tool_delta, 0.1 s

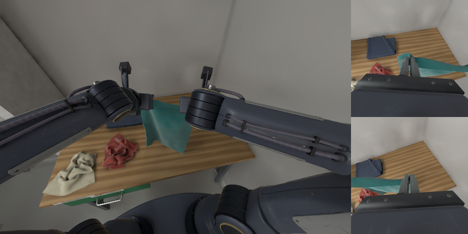R 75 330 358, 8 64 76, 99 0 -10, 4. L -118 329 380, 8 64 76, 99 0 -11, 4. Base. Head -12 48. Camera 1602, 0 74 67, 100 0 0

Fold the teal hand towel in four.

R491523507497500503502 L494522511497500503499 B500500500 E500501
